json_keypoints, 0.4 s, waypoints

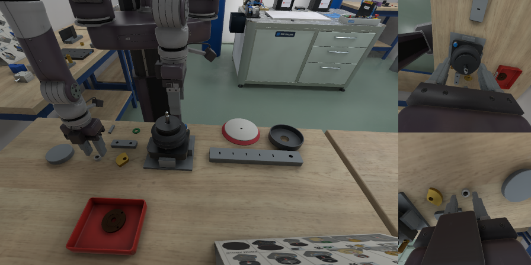R 371 -268 38, 0 1 -100, -35 -94 -1, 37. L 412 7 204, 0 0 -100, 94 -34 0, 65. Base. Camera 851 -71 499, -69 23 -68, 30 95 2
{"right": {"points": [370.4, -268.3, 158.1, 380.6, -240.9, 38.3, 360.9, -294.1, 37.9]}, "left": {"points": [411.9, 6.8, 323.9, 452.4, -7.9, 204.0, 372.1, 21.4, 203.8]}, "base": [0.0, 0.0, 0.000]}

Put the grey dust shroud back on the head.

{"right": {"points": [371.2, -267.8, 158.0, 381.3, -240.6, 38.2, 361.7, -293.8, 37.9]}, "left": {"points": [429.5, 95.0, 312.2, 472.0, 80.0, 191.9, 386.1, 111.3, 192.5]}, "base": [0.3, 0.0, 0.000]}
